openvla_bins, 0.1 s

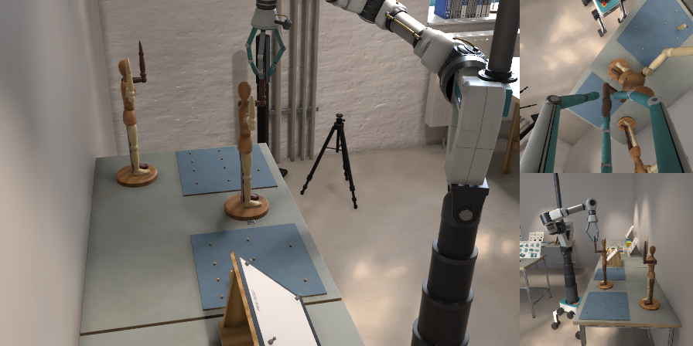R 8 -310 1875, -5 86 50, -94 14 -32, 32, tips 0 -23 200, 19 11 199, -19 11 199. Base. Camera 1050, 0 -88 -47

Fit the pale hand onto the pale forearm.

128 127 127 128 128 128 47 128 128 128 128 128 128 128 128 128 128 128 128
